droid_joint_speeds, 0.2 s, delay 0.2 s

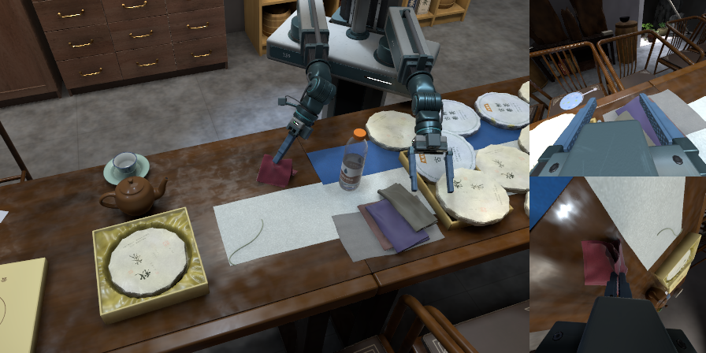R joints -27 57 57 -34 -67 -51, 647 -2 61, 58 -28 -77, 80 0 60, 3. L joints 24 3 18 0 -26 0, 630 433 140, 82 37 -43, 41 -91 0, 80. Torso joints 515. Camera 1500 399 982, -61 -32 -73, -46 89 0

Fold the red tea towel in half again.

[0.16, -0.012, -0.012, -0.34, 0.47, 0.24, 1.00, 0.00, 0.000, 0.000, 0.00, 0.00, 0.00, 0.00, 0.000]
